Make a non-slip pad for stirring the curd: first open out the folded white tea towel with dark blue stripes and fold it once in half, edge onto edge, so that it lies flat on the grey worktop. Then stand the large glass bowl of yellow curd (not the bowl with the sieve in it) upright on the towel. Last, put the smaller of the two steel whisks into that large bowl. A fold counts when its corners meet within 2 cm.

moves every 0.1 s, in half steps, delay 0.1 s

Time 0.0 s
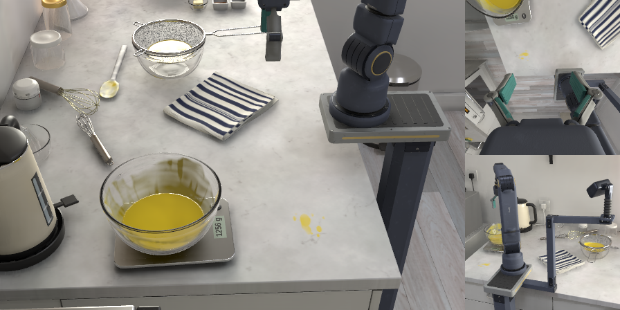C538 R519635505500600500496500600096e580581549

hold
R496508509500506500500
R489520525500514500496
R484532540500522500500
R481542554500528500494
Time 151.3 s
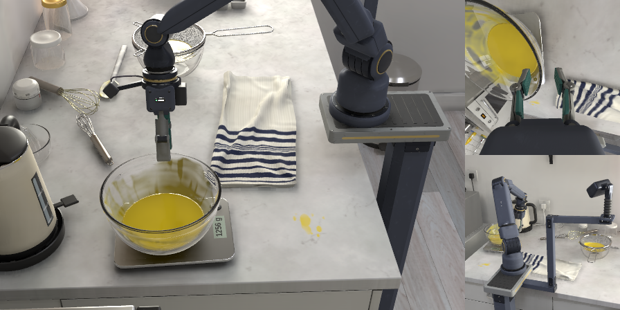C538 R469688497501597476496524597045e534596514

R498540489
R501532490
R501518495
hold
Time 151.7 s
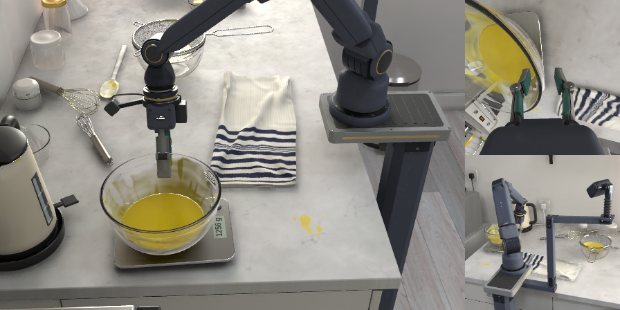C538 R469695495501597476496524597045e531599511

hold
R500500500500500500460
R500500500500500500460
R500500500500500500460
hold
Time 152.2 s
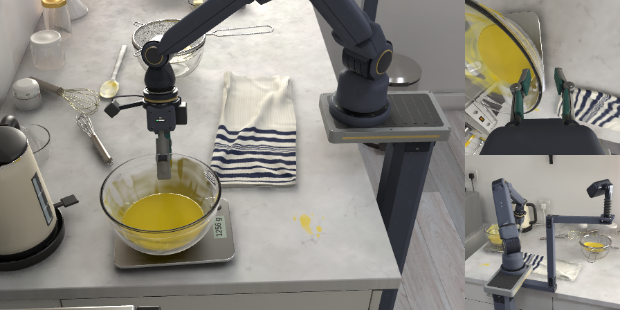C538 R469696495501597476496524597043e531599511

R500500500500500500460
hold
hold
hold
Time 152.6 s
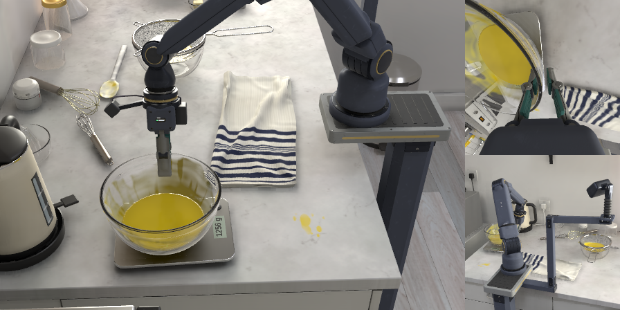C538 R469696495501597476496524597011e531599511

hold
hold
hold
hold
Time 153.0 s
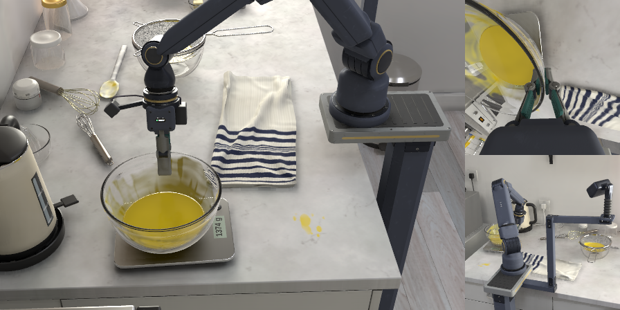C538 R469696495501597476496524597006e531599511

hold
hold
R500490500
R500478500
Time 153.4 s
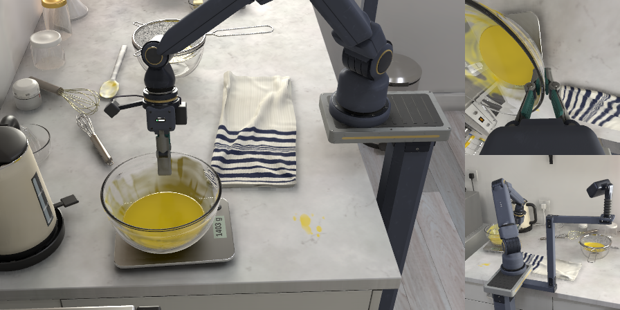C538 R469696495501597477496523597006e531599511

R497468499
R496464498
R497464499
R499460498
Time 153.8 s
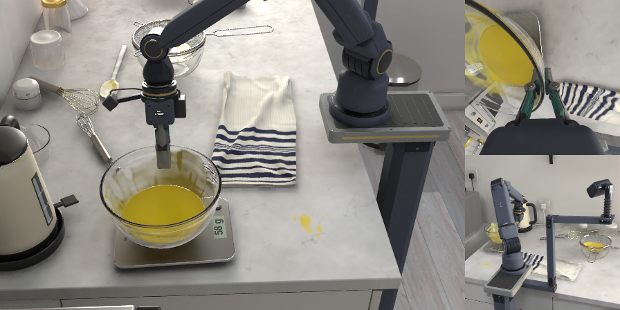C538 R469691495501598480496520598006e533598511

R500470500
hold
hold
hold
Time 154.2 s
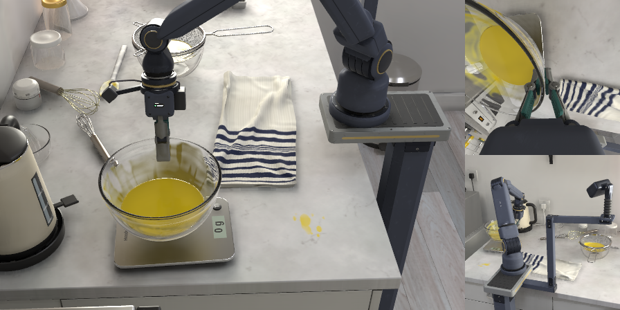C538 R469687496501598479496521598006e534597512

R509492523488500500500
R521492550e509482527
R531492567490500499500e517476532
R541492571e520474541
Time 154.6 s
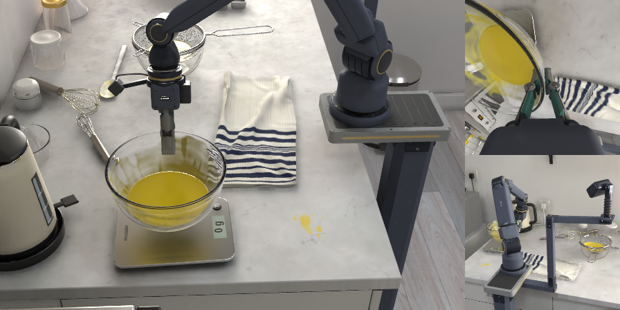C538 R472687503501597477496523597006e536595514

R543494575e519474547
R540494574e518476545
R539494572e517480543
R539494572e517482543
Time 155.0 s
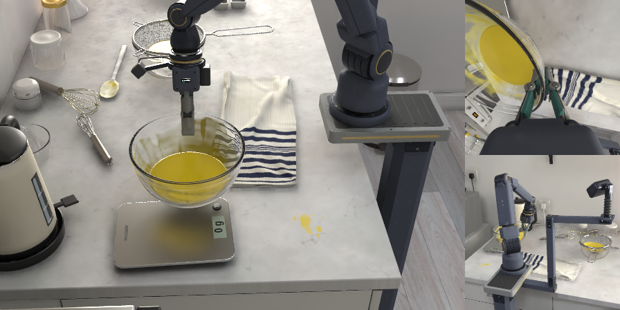C538 R481687519501597477496523597006e540590522

R539492572e516484542
R538490575e516484542
R540492574e515486540
R540494574e513490537
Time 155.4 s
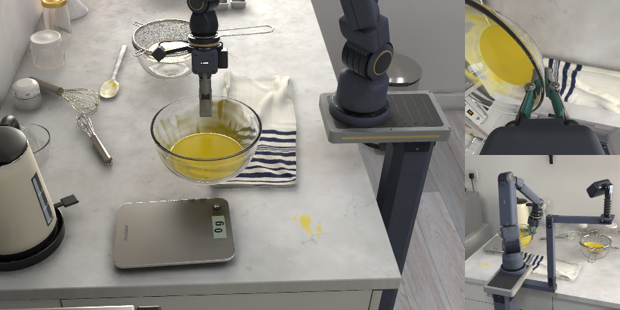C538 R489687535501597477496523597006e545586530

R542492573e514492534
R541490571e512492532
R542492573e509494530
R543496575e502498527
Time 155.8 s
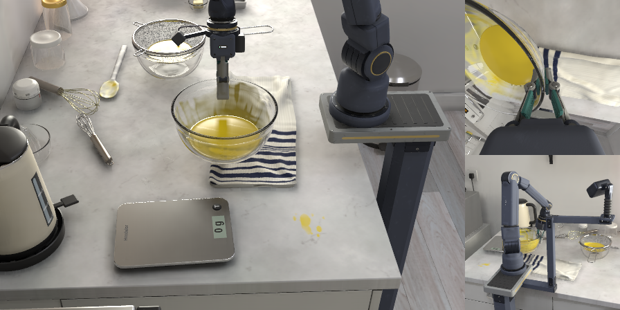C538 R498687551501597477495523597006e548584537

R541496576e496500524
R541494576e491502524
R540492574
R540494574
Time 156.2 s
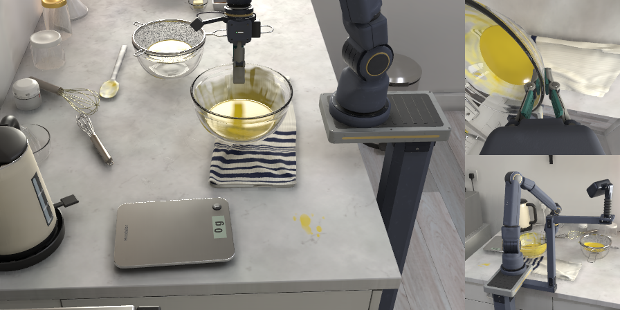C538 R507687568501597477496523597006e548584542

R536498567
R532504558
R520518537
R510530517
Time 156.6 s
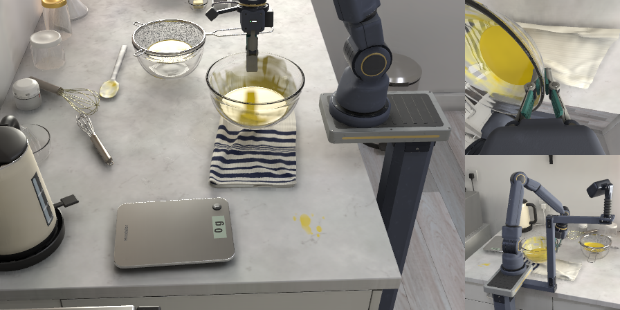C538 R514689582501597477496523597006e544585546

R505534504
R502530499
R501514497
hold
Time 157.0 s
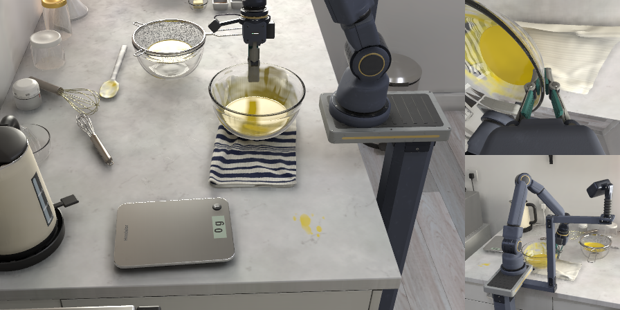C538 R515698584501598478496522598006e537588548

R502492499
R502494499490500499500
R502494499488500500500
hold
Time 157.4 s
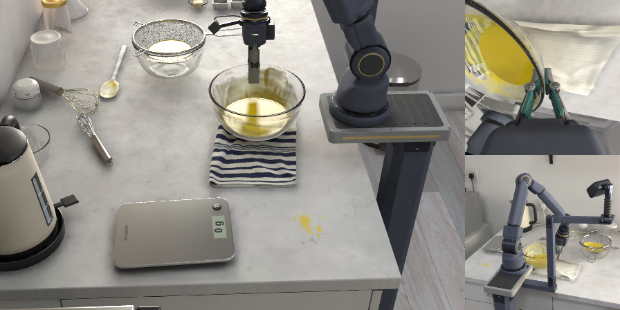C538 R515698583501597477496523597006e535589549

hold
R499492498
R499492498490500499500
R500496500
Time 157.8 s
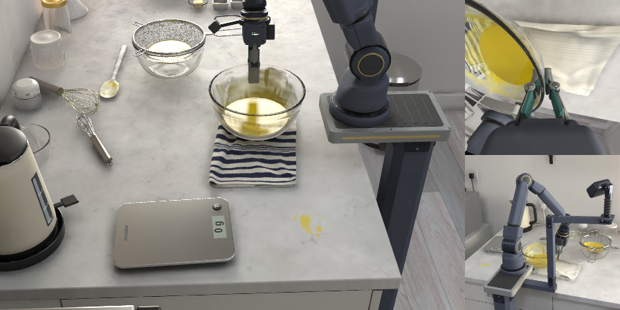C538 R515698583501597476496524597006e535589549

R502500499
R502504499
R500504500
R500504500
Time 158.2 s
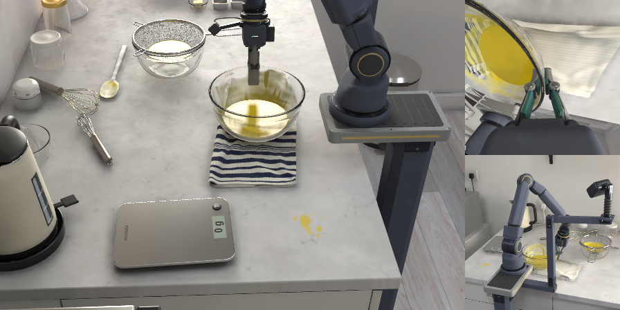C538 R515699583501597475496525597006e534590550

R500492500
hold
hold
hold
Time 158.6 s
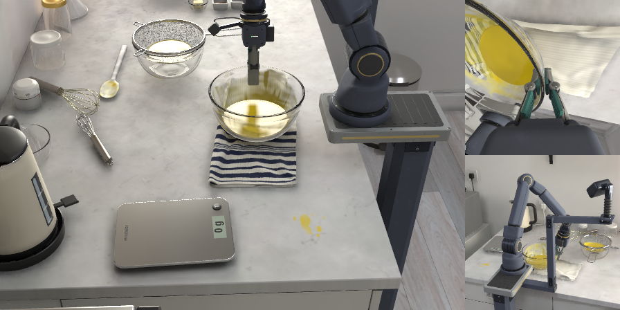C538 R515699584501597476496524597006e534590550

hold
hold
R501502497500500500533
hold
hold
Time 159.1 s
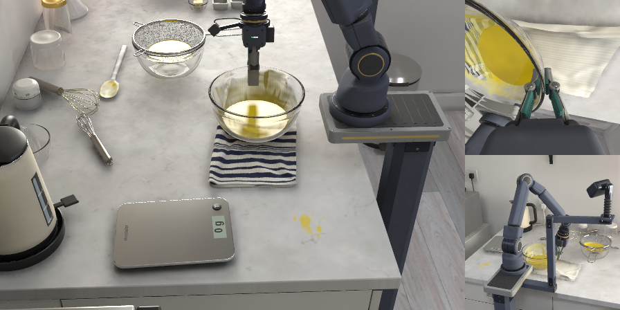C538 R515699583501597477496523597006e534590549

hold
hold
hold
hold
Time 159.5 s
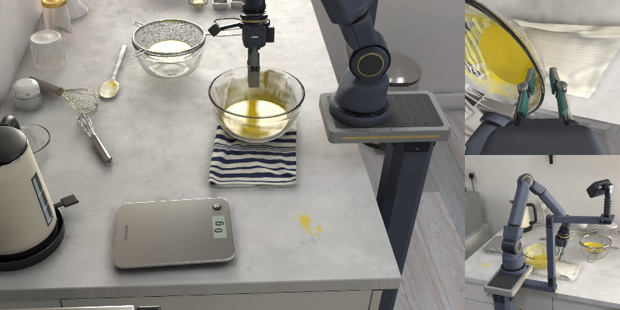C538 R515699583501597476496524597031e534590550

hold
hold
hold
R500474507
R498448513
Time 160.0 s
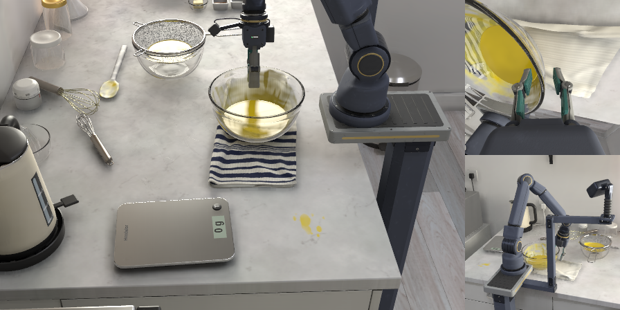C538 R515699583501597475496525597040e534590550

R497426514
R487416510502502499500
R462438491503514498500
R434472465505524497500
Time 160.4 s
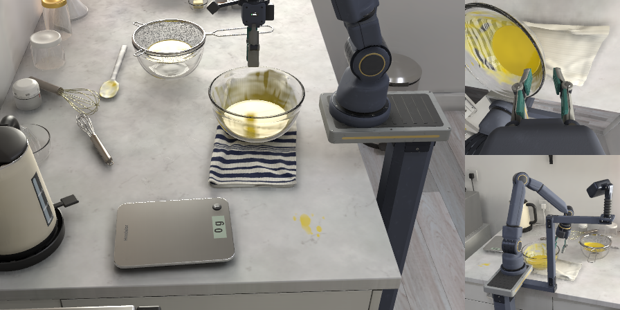C538 R513684586501597476497524597040e544585548

R423494451505530497500
R420502445505532497500e471512464
R416504443505532497500
R415504444505532497503
